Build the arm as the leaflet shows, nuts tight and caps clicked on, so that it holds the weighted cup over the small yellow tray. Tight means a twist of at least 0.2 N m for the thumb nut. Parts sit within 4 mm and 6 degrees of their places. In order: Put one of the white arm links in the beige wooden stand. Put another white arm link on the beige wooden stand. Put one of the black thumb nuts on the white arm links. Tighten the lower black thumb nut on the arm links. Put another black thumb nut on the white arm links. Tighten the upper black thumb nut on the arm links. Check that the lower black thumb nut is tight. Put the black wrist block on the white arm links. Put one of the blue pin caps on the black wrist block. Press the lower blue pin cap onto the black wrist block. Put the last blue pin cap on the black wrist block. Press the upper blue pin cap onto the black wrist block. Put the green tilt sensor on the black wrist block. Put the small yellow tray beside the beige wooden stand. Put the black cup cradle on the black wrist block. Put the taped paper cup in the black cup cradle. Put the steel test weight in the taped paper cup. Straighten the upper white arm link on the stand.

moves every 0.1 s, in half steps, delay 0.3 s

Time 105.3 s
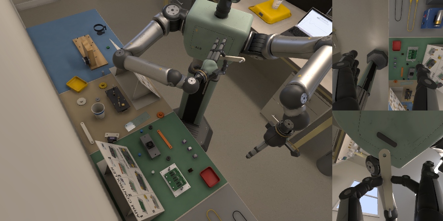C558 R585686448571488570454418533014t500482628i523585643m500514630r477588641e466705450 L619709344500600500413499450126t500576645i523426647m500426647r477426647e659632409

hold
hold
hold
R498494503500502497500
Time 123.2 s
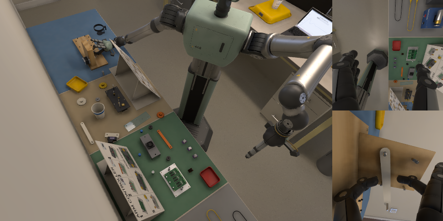C558 R392805561417500444517405476040t500470629i523601630m500528631r477603629e506748574 L619709344500600500413500450126t500576645i523426647m500426647r477426647e658632408

R517450508483492502500t500489506m500511505
R518444506482490501500t500489502m500512502
R521436506480488503500t500489501m500513501
R522428507478488503500t500487500m500512501
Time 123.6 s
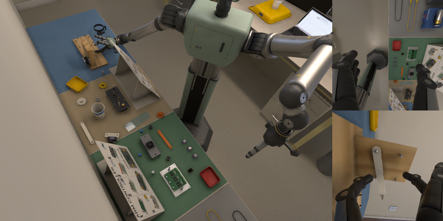C558 R397799565419496442518403482068t500457642i523601630m500542644r477603629e512746577 L619709344500600500413500450126t500576645i523426647m500426647r477426647e658632408

R522418504475486503500t500487500m500512500
R523410500475484503500t500488500m500511500
R522402494474482505500t500487500m500511500
R520396487474478505500t500493500m500508500
